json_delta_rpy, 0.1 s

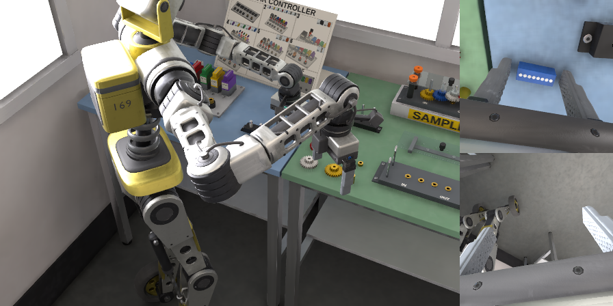R 290 -475 352, 0 0 -100, 0 -100 0, 110. L 462 53 16, 0 0 -100, -49 87 0, 61. Base. Camera -230 -1254 1232, 26 70 -67, 92 -38 -4

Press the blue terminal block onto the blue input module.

{"left": {"rotation": {"roll": 0.0, "pitch": 0.0, "yaw": 0.2}, "grip": 0.19}}
